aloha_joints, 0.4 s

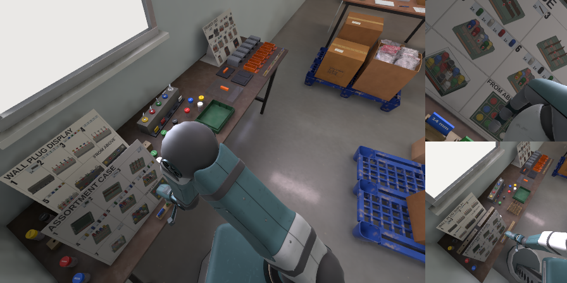R joints -66 52 126 -40 0, 239 440 84, 4 9 -100, 40 91 9, 9, tips 15 29 125, 16 64 125, 6 43 74. Torso joints 768. Base. Camera 11 188 910, 56 12 -82, 21 -98 0
[-1.154, 0.901, 2.195, -0.693, 0.002, 0.10, 0.015, 0.029, 0.125, 0.016, 0.064, 0.125, 0.006, 0.043, 0.074, 0.768, 0.000, 0.000, 0.000]

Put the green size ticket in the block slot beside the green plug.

[-1.137, 0.977, 2.154, -0.738, 0.001, 0.10, 0.015, 0.029, 0.125, 0.015, 0.065, 0.125, 0.007, 0.043, 0.074, 0.768, 0.000, 0.000, 0.000]
